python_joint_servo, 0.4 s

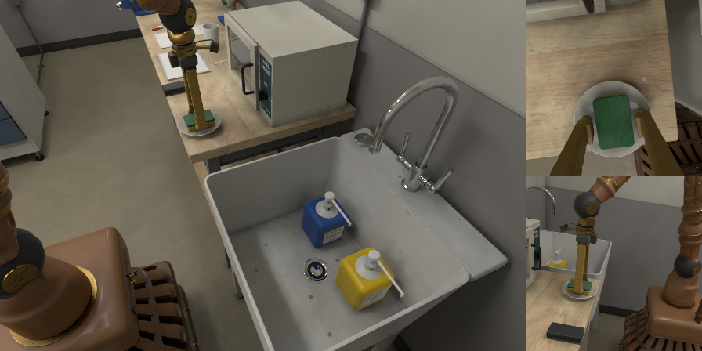R joints -35 14 122 0 44 34, 537 360 926, 0 0 -100, 1 -100 0, 76. Camera 411 -513 1531, 26 64 -72, 92 -39 -1
arm.servo_j([-0.606, 0.238, 2.130, 0.005, 0.775, 0.597])
arm.gripper.move(0.076)

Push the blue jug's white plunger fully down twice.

arm.servo_j([-0.589, 0.195, 2.081, 0.004, 0.868, 0.581])
